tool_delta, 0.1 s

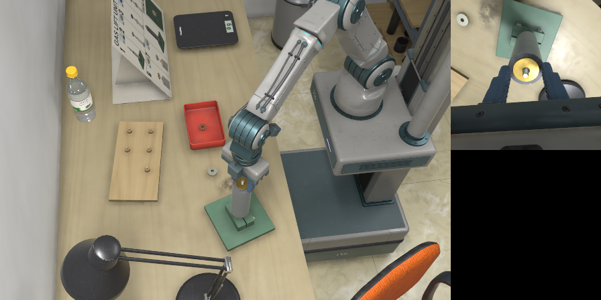R 67 1123 649, -1 100 1, 73 1 -68, 42. Camera 1341, 2 83 55, 100 -2 0

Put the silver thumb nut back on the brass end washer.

R500500489
